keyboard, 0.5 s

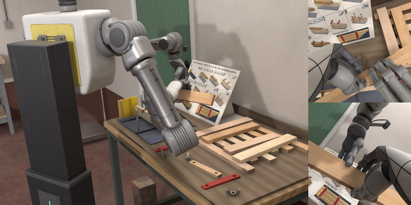R 96 500 1636, 47 57 67, 38 -82 43, 44, tips 14 20 134, 25 80 135, 6 81 136, -12 81 132. L 79 486 1681, -30 81 -50, -57 -58 -59, 12, tips 16 -35 134, 24 -64 135, 6 -64 135, -11 -63 132. Base. Camera 716, -2 31 95, 100 8 0

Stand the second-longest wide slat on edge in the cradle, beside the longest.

R> a1 r1 s2 z4 thumb -2 -20 3 index 1 11 1 middle 0 7 1 ring 1 5 1 L> x12 thumb 0 1 0 index 0 1 -1
